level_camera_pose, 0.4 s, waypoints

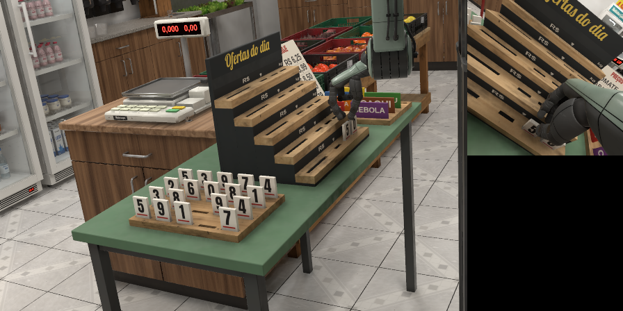R 276 504 1754, -6 100 0, -86 -5 50, 10, tips 20 42 149, 31 71 150, 8 71 149, -13 49 77. Base. Camera 1391, -4 32 95, 99 13 0
R569626688494600500414495550010t500500500i500500500m500500500r500500500 B500500500

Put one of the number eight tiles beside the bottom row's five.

R569624688494600500414495551018t500495500i500505500m500505501r500499502
